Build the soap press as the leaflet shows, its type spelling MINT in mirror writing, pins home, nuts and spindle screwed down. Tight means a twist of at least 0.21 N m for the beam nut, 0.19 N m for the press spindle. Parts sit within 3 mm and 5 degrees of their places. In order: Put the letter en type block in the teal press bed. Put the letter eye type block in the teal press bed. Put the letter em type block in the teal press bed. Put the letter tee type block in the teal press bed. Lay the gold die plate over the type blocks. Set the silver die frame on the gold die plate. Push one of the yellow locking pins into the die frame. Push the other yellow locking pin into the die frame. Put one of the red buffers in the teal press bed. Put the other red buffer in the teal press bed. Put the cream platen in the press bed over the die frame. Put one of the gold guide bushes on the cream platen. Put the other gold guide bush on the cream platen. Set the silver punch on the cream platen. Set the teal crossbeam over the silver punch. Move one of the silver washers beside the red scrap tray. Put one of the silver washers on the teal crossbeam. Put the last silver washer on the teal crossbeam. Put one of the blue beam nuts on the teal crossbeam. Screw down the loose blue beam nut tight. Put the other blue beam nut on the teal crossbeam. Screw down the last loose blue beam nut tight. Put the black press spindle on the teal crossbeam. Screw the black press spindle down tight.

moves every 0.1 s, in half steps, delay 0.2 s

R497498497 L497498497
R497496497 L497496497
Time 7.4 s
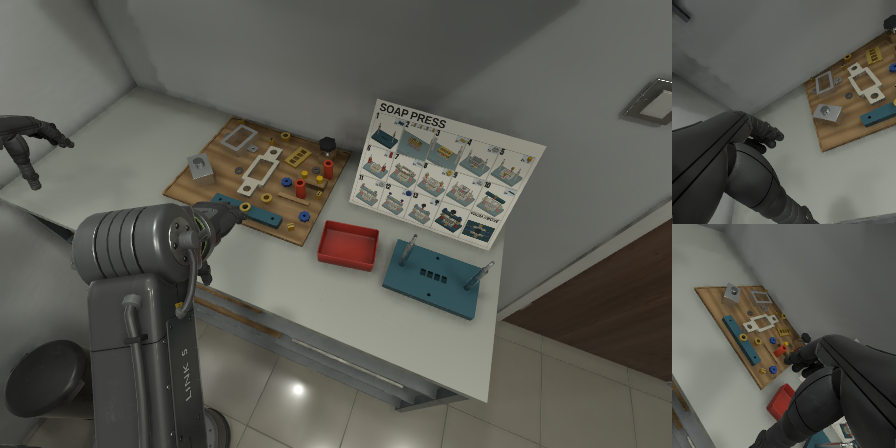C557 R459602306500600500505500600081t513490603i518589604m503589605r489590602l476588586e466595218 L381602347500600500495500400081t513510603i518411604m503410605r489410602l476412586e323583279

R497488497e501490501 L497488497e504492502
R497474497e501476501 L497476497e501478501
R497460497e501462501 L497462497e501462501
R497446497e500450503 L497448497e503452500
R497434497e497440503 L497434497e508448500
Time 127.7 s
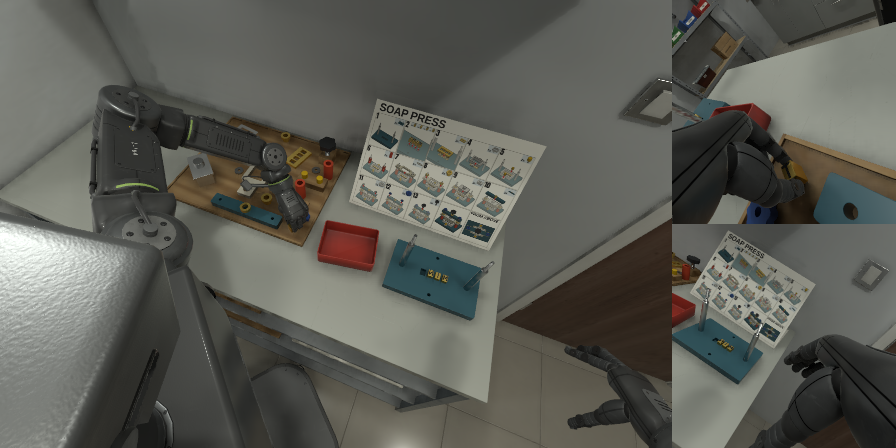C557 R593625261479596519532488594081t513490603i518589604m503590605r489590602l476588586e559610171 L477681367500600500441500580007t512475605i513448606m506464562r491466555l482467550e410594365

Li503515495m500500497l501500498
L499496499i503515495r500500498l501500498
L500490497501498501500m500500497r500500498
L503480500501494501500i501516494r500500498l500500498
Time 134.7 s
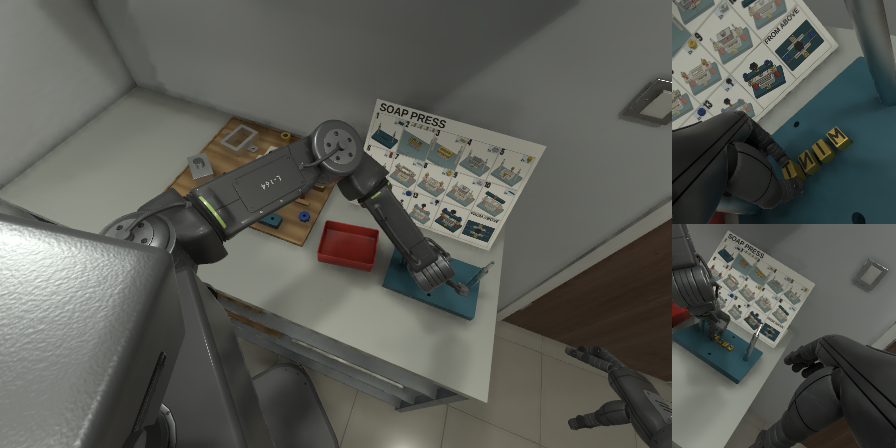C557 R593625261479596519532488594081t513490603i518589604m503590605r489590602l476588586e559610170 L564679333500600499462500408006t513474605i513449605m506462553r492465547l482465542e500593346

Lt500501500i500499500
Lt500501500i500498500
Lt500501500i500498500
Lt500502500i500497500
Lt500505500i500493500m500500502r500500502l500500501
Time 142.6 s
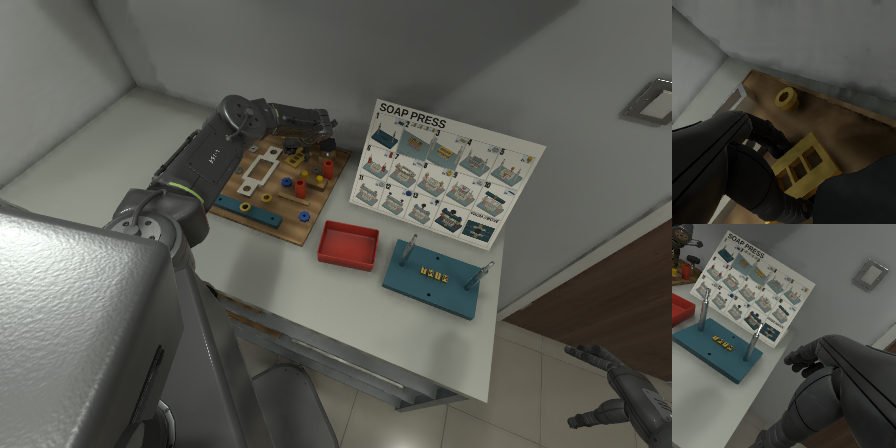C557 R593625261479596519532488594081t513490603i518589604m503590605r489590602l476588586e559610171 L477683437500600499580500440049t513492605i520430606m505431605r492467555l482467550e455601370

Lt500491499i499503499m500504499
Lt501480496i499508498m499509497r500500498l500500498
Lt502472494i499513498m499513496l501500498
L499500499t502474494r500500497
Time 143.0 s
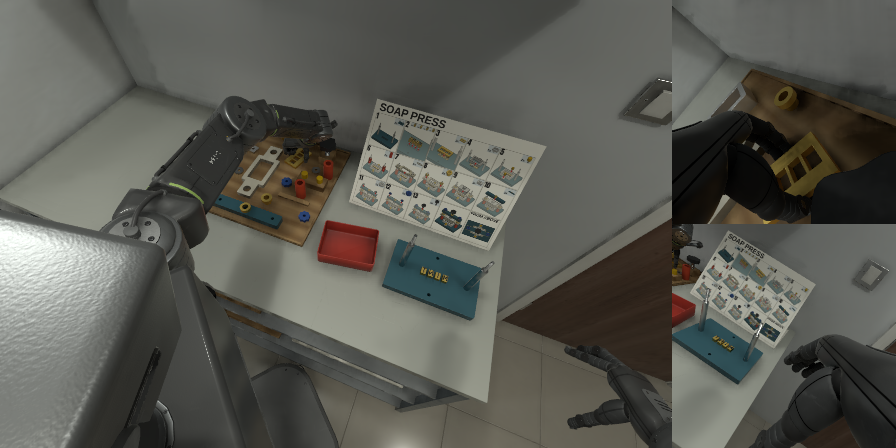C557 R593625261479596519532488594081t513490603i518589604m503590605r489590602l476588586e559610171 L477683437500600500580500440044t513490605i520433605m506433605r492467555l482467550e455601370

Lt502472493i499515497m500515496l501499498
Lr500500498
L499498499r500500498l500500498
L499490499
L499480496500502500500r500500498l500500498
L499460493500504500500
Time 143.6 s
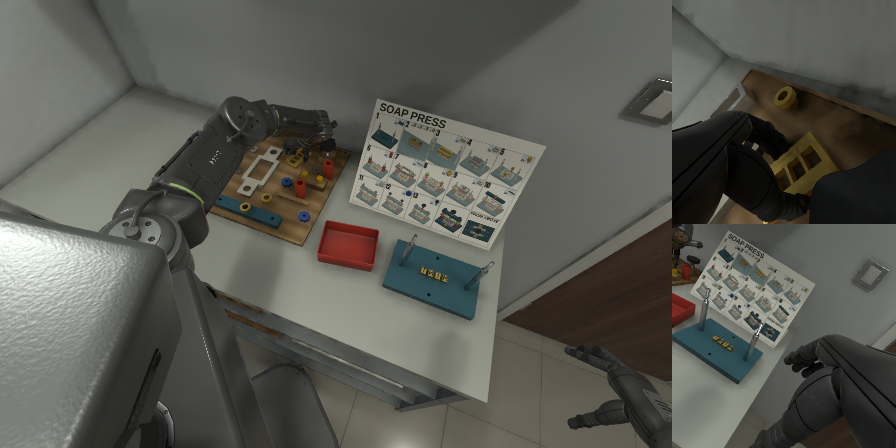C557 R593625261479596519532488594081t513490603i518589604m503590605r489590602l476588586e559610171 L477683437500600500580500440042t513489604i520434605m505434605r492467551l483466546e455602370

L499440484500510500500
L505426470500520500500r500499498l500499498
L510422458500530500500
L518430444500540500500
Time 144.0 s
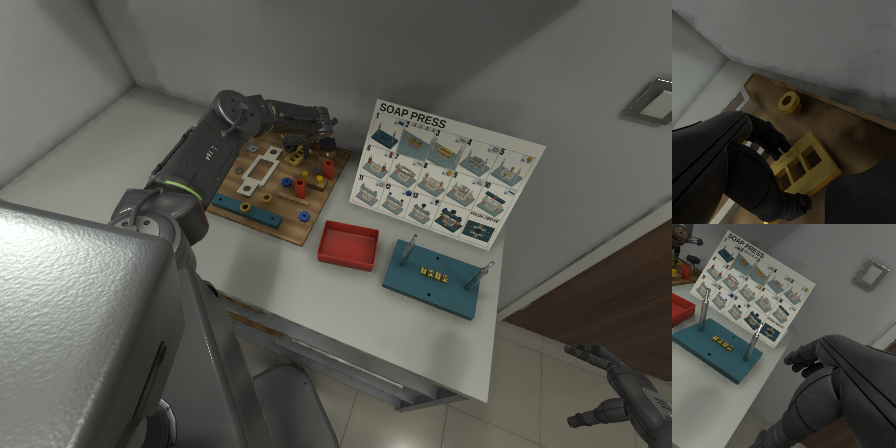C557 R593625262479596519532489594081t513490603i518589604m503590605r489590602l476588586e559610171 L478679436500600500579500439042t513489604i520434605m506434605r492467549l482466544e452598371

L526440431499546499500e425464497
L534454423499550499500r499499500e436472494
L542464419499552499500
L550472416500552500500
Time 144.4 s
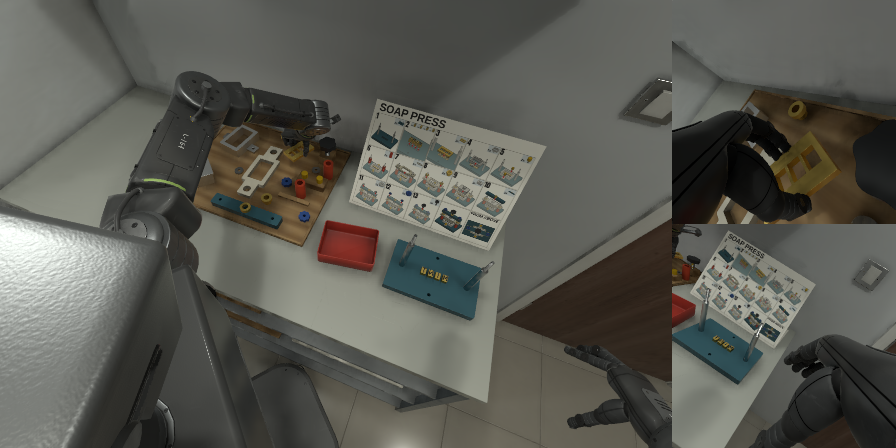C557 R593625261479596519532488594081t513490603i518589604m503590605r489590602l476588586e559610171 L480668429500600500566500425042t513489604i520434605m506434605r492466548l482465543e439591372

L561476417500552500500
L574480418500552500500r500499499
L585484419499554499500
L600488419499552499500
